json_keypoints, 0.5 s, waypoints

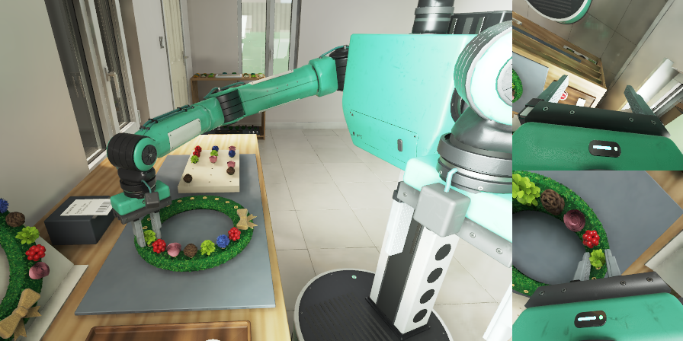R 715 -38 63, 0 0 -100, 91 42 0, 28. L 417 402 252, 0 0 -100, 0 100 0, 110. Base. Camera 677 544 485, -32 -84 -43, -94 35 1
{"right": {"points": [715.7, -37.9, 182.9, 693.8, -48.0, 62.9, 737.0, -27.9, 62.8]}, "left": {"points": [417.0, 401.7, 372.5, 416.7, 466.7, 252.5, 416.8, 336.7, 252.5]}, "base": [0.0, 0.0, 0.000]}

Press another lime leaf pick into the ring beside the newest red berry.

{"right": {"points": [715.0, -37.5, 173.9, 705.5, -41.6, 53.9, 724.1, -32.9, 53.9]}, "left": {"points": [417.2, 402.0, 372.3, 416.9, 467.1, 252.3, 416.9, 337.1, 252.2]}, "base": [0.2, 0.0, 0.000]}
